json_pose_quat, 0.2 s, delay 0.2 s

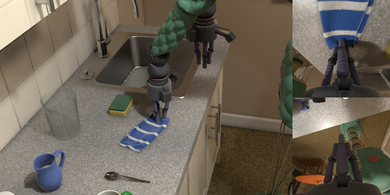R 436 109 184, 0 0 -100, 28 -96 0, 26. L 569 230 13, 2 5 -100, 98 22 3, 18. Camera 203 1252 831, 31 -77 -56, -94 -32 -8
{"right": {"position": [0.436, 0.109, 0.184], "rotation": [0.001, -0.990, -0.144, 0.001], "gripper": 0.026}, "left": {"position": [0.569, 0.230, 0.013], "rotation": [0.008, -0.624, -0.781, -0.025], "gripper": 0.018}}

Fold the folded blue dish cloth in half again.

{"left": {"position": [0.569, 0.235, 0.011], "rotation": [0.013, -0.624, -0.781, -0.031], "gripper": 0.015}}
